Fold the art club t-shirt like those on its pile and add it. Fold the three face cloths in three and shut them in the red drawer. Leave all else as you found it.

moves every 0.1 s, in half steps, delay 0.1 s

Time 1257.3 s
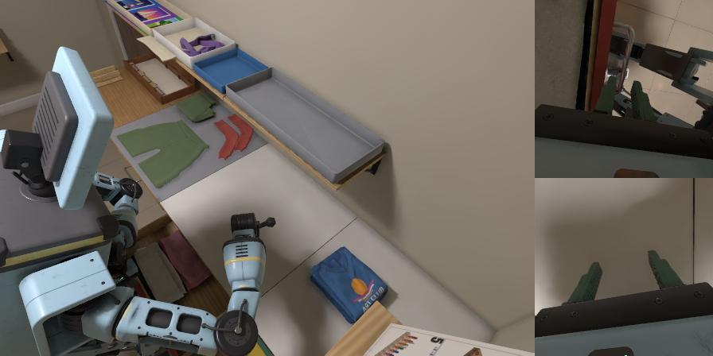C550 R492750377512598519564507424070e483692290 L382774345499598481423487438023e368739428

L499510497
L499512497501498498500
L499512497
L501510498501500498500
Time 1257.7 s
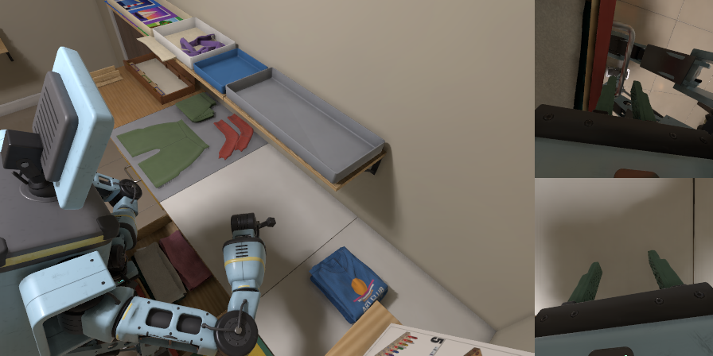C550 R492750377512598519564507424070e483692290 L382777344500598482423488437023e367740427

L501510498
L499512497
L499512497501500498500
L499512497
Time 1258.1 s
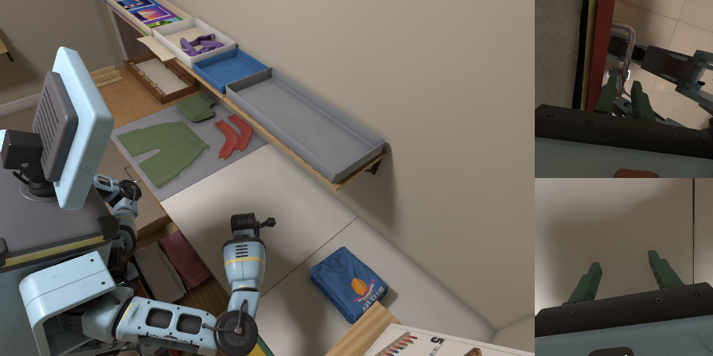C550 R492750377512598519564507424070e483692290 L382779344500598483423489437023e367740427

L501512496
L499512497
L501510498
L501512498501500498500
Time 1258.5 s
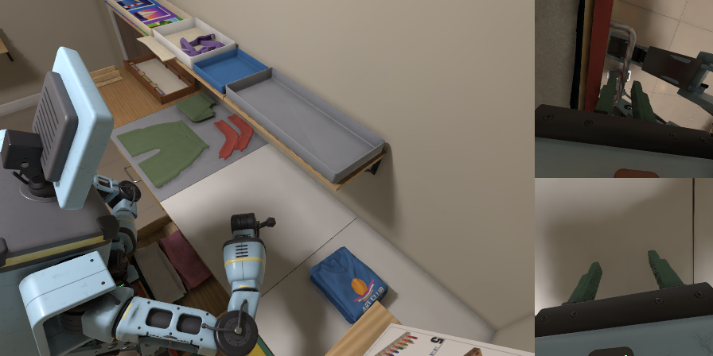C550 R492750377512598519564507424070e483692290 L382781343501599483423490437023e366741426

L501512498
L499510497
L499510497
L501512498
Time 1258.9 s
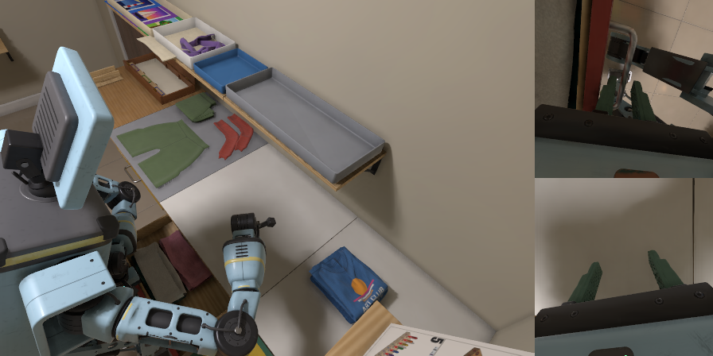C550 R492750377512598519564507424070e483692290 L382784342501599483423490437023e366741426

L501512498
L500512500
L500510500501500498500
L501510498
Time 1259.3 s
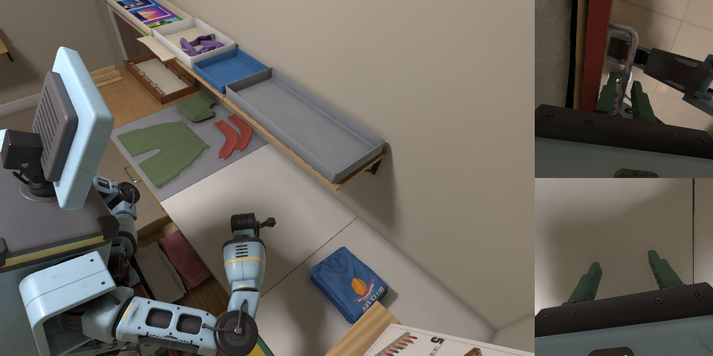C550 R492750377512598519564507424070e483692290 L383787342501599484423491437023e365742426

L499510497
L499512497
L499512497
L501510498
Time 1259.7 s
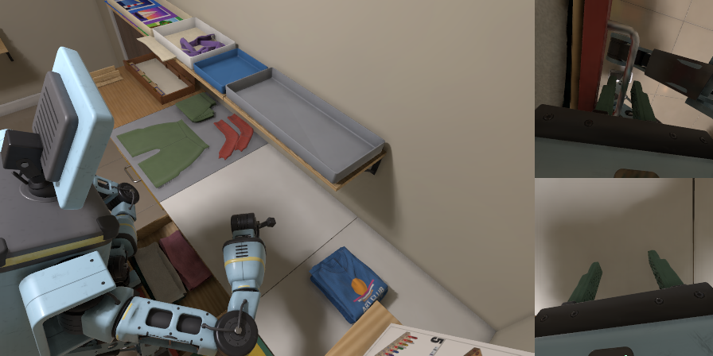C550 R492750377512598519564507424070e483692290 L383789342502599484423491437023e364742425

L500506500
hold
hold
hold
L505500503501500498500
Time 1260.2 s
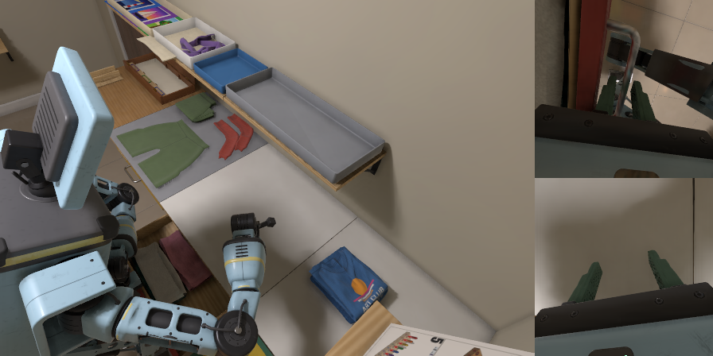C550 R492750377512598519564507424070e483692290 L383790342502599484423491437023e364743425

L510500507
L515500510e512490508
L519500515501500498494
L527498520502500497500
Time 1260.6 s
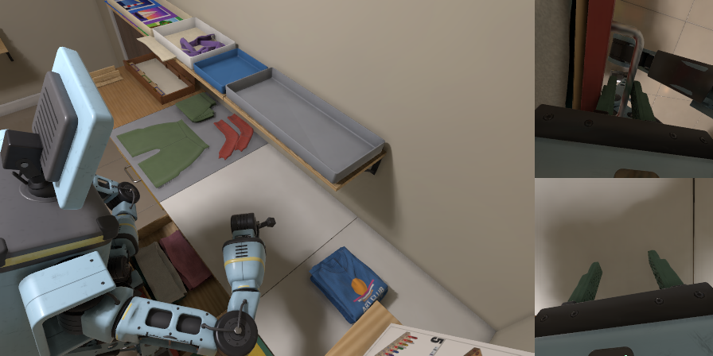C550 R492750377512598519564507424070e483692290 L384790343503599484423492437022e365742426

L531498525504500498500
L533498526504500498500
L535500527503500495500
L535500527503500495500
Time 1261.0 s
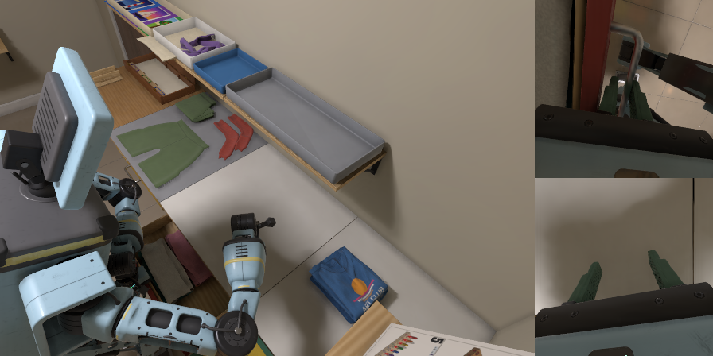C550 R492749377512598519564507424070e483692290 L390790347504599486423495437017e367740429

L535500527
L533500526503498495500
L533500526
L531500525505500496500
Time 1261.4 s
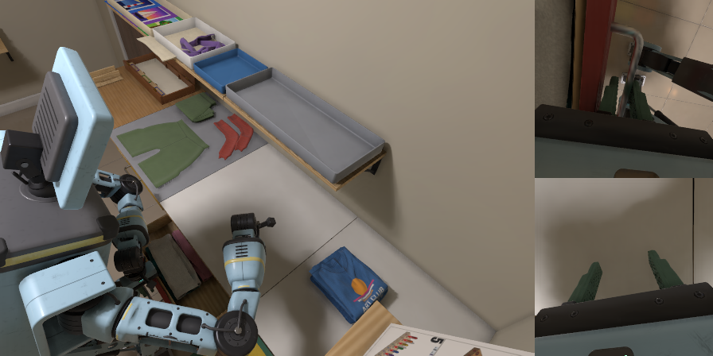C550 R492749377512598519564507424070e483692290 L396790352507599488423498437017e368738432

L532500528505500496500
L533500526503500495500
L535500527503500495500
L535500527504500493500
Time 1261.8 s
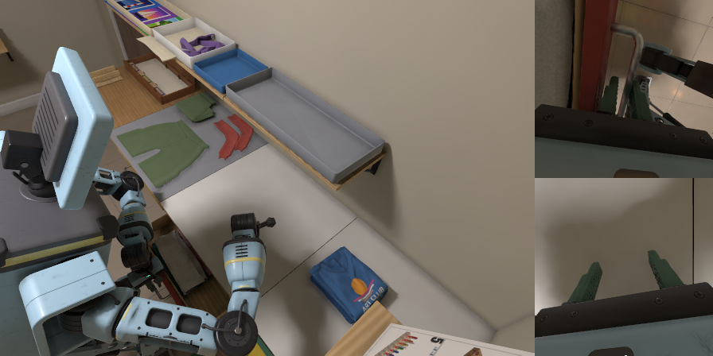C550 R492749377512598519564507424070e483692290 L402790357509599490423501437017e369736434

L534500529506500494500
L532500528507500493500e511484512
L534502529507500493500e511484512
Re502492501 L534500529505500492500e508486510
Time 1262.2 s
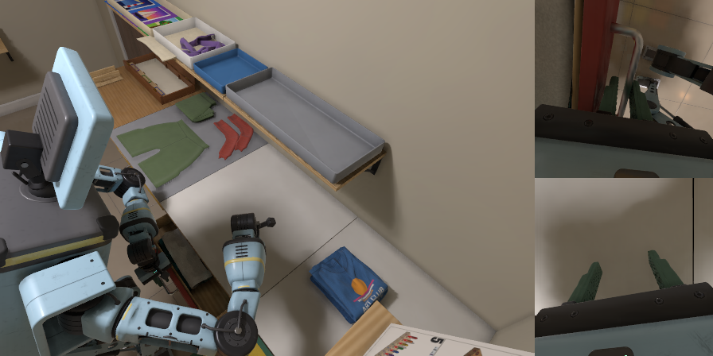C550 R492750377512598519564507424070e483692290 L408790362514599494423507437017e370733436

L534500529505500492500
L530500524507500493500
L525500521506498494500
L521500516504500493500
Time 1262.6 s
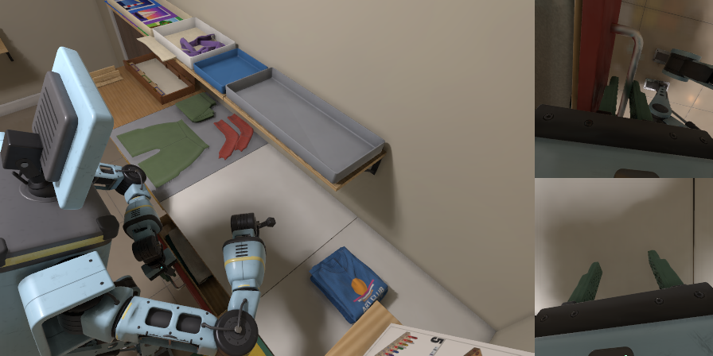C550 R492750377512598519564507424070e483691290 L414790367518598498423513437017e372731438

L517500514503500495500
hold
hold
hold
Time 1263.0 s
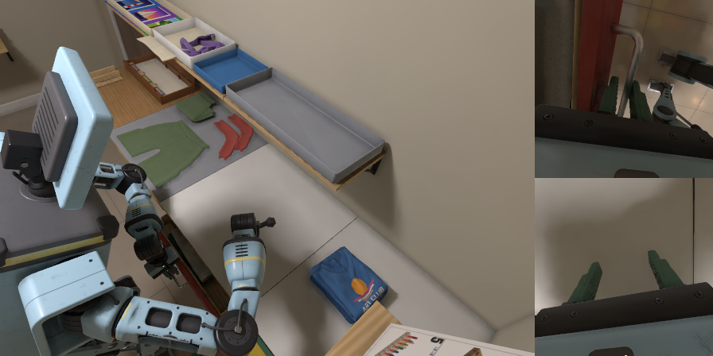C550 R492750377512598519564507424070e483691290 L416789369520598499423515437017e372730439

L506502506501500498500
L507502507
L510502511504500498500
L511502512505500496500
L513502513
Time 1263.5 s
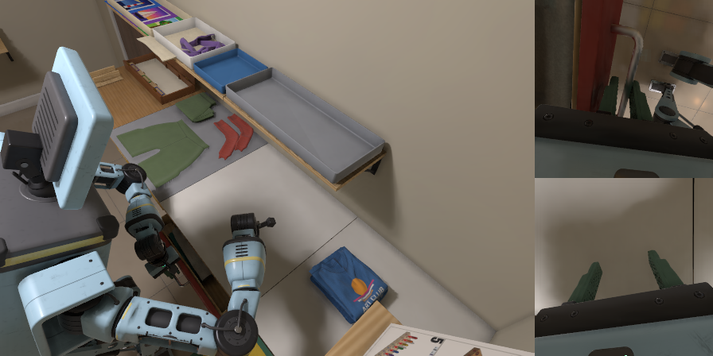C550 R492750377512598519564507424070e483691290 L417789370521598500424517438017e372730439

L513502513502500497500
L515502514503500495500
L513502513
L513502513505500496500
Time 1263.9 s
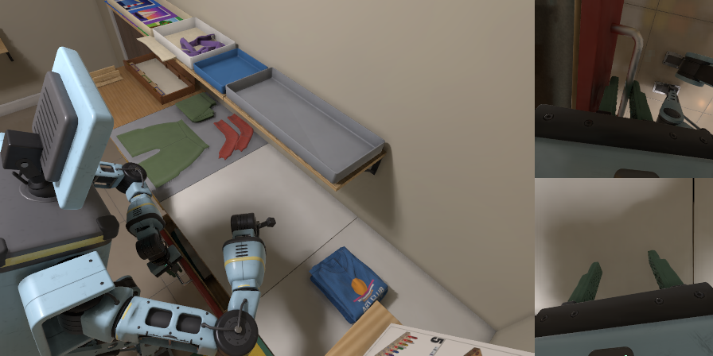C550 R492749377512598519564507424070e483691290 L419790371524597501424519438017e372729439

L512502515
L512502515503498495500
L513502516503498495500
L513502513505500496500
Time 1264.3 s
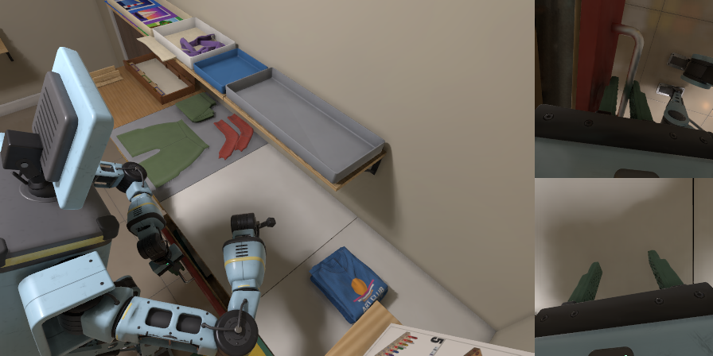C550 R492750377512598519564507424070e483691290 L421790373526596503425522438017e372729440

L515500514
L513502513504500498500
L513502513503500495500
L511500512503500495500
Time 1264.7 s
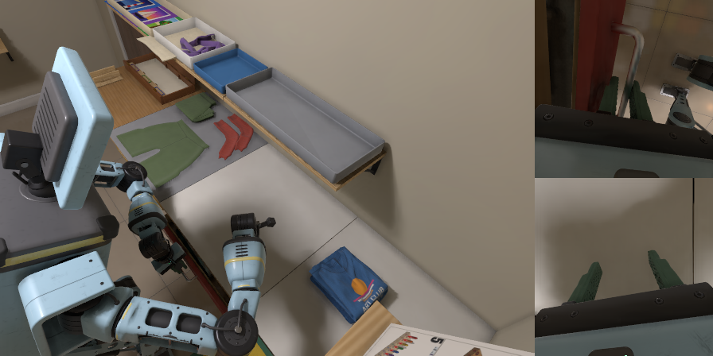C550 R492749377512598519564507424070e483691290 L423790375528596505425525439017e373728440

L513500513
L515500514504500498500
L515500514504500498500
L513500513502500497500
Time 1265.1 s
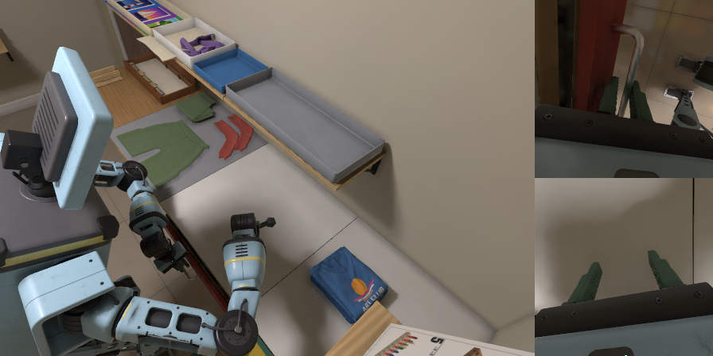C550 R492749377512598519564507424070e483691290 L425790377530595507425528439017e373728441

L513500513502500497500
L513500513e507490504
L513500513504500498500
L515500514
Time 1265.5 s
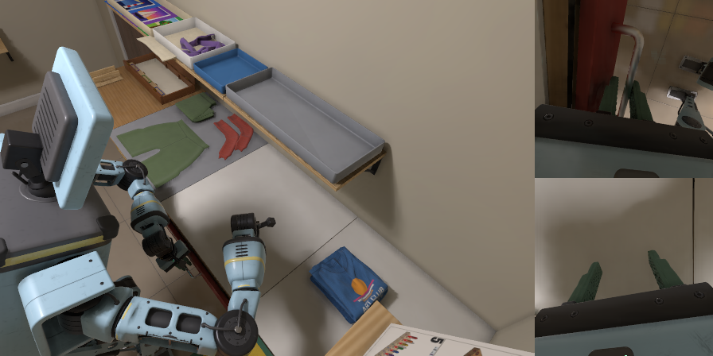C550 R492749377512598519564507424070e483691290 L427790378531595507426529440017e373727441

L513500513502498497500
L513500513502498497500
L514500512
L514500512
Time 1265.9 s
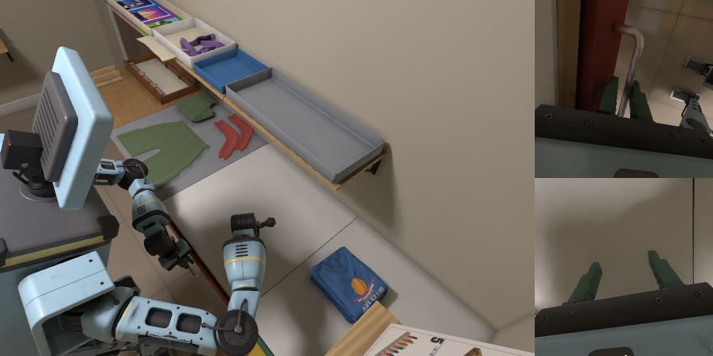C550 R492749377512598519564507424070e483691290 L430790380533594509426531440017e374726442

L514500512501500498500
L514500512
L514500512
L514498512
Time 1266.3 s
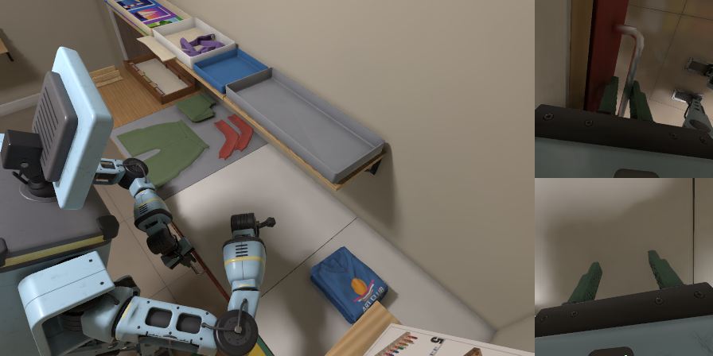C550 R492749377512598519564507424070e483691290 L431790382533594509427531440017e374725442

L514498512
L514498512
L514498512
L514498512
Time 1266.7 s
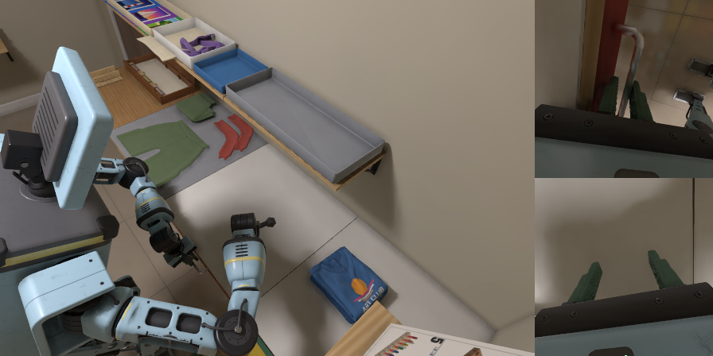C550 R492749377512598519564507424070e483691290 L433790383533594509426531440018e374725442

L500500500500500500500
L500500500501500498500
hold
hold
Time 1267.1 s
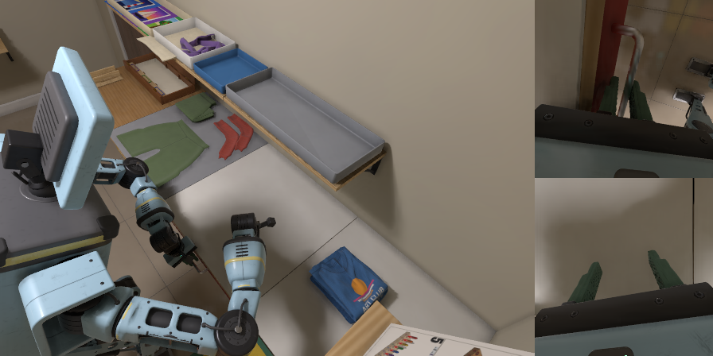C550 R492750377512598519564507424070e483691290 L433790383533594509426531440017e374725442

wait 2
L502498501
L501496503
L499494502
L499492502501500498504
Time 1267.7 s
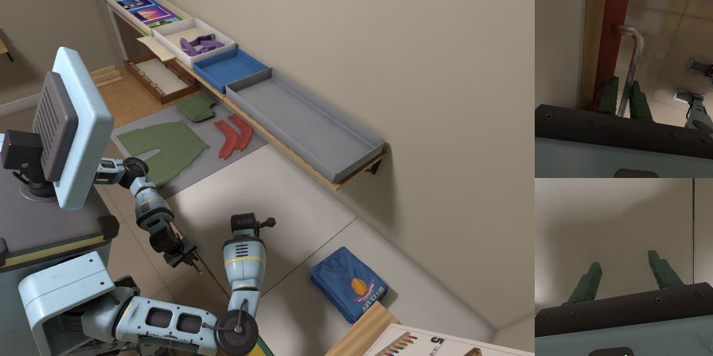C550 R492750377512598519564507424070e483691290 L433790383533594509426531440017e374725442

L497490501
L497490501
L495490497
L495486497
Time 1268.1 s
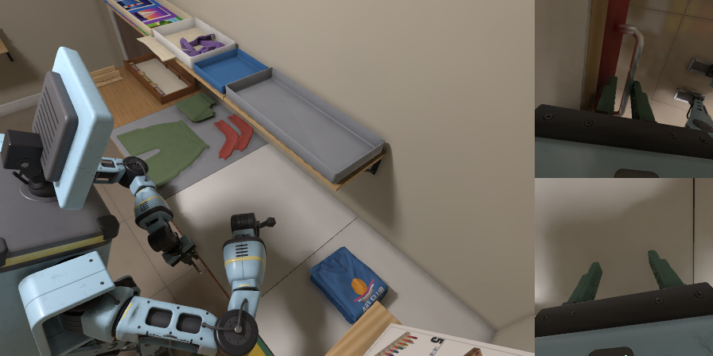C550 R492750377512598519564507424070e483691290 L432788383534594509427532440021e374724443

L494482498
L492478497
L491476496
L489474498499500502507
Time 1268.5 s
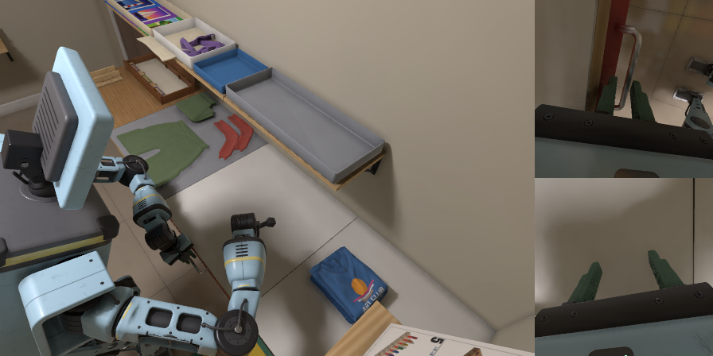C550 R492750377512598519564507424070e483691290 L431783383534594509427532440021e374723444

L488472497
L486470496498500503508
L483468493497500505500
L478466490497500505508
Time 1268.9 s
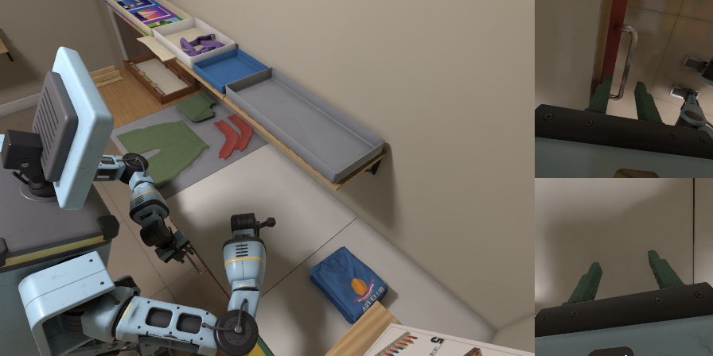C550 R492750377512598519564507424070e483691290 L428777382532594508426530440034e375722445

L474464488497500505500e507486504
L473462490497500505507
L475462491496500507500
L474462492496500507510
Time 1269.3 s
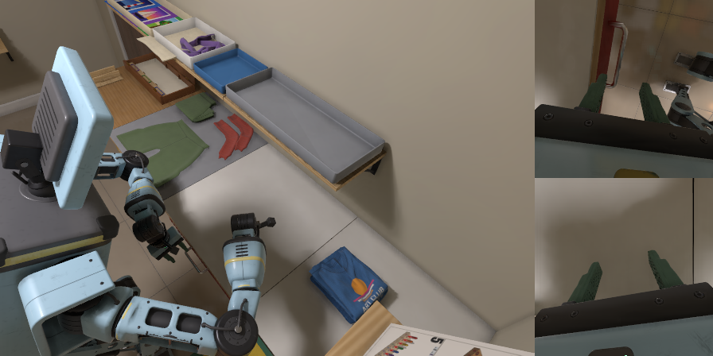C550 R492750377512598519564507424070e483691290 L423769380529596505425526439049e375719447

L474464495496502507500
L476466496495504508510
L474464500495506508500
L472464503495506508510
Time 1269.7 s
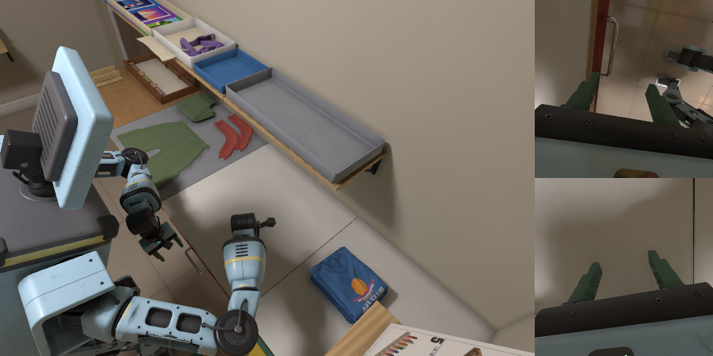C550 R492750377512598519564507424070e483691290 L417761379523597501423519440069e375718448

L472466506495506508500
L473466509495506508506
L475472510495504508500
L479478510496504507504
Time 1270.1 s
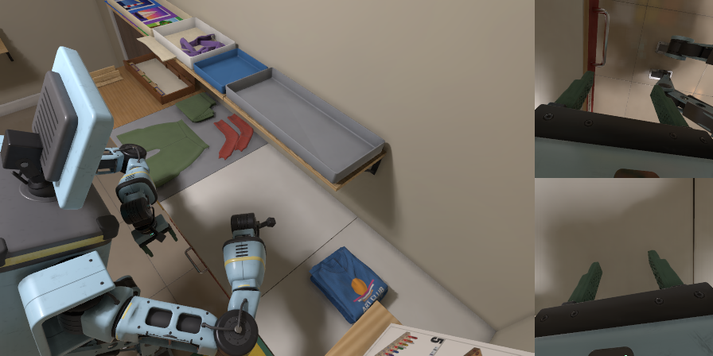C550 R492750377512598519564507424070e483691290 L411753380517598496419512443086e374715452

L484482506498504506500
L488486504499502504500
L493492503498500503500
hold
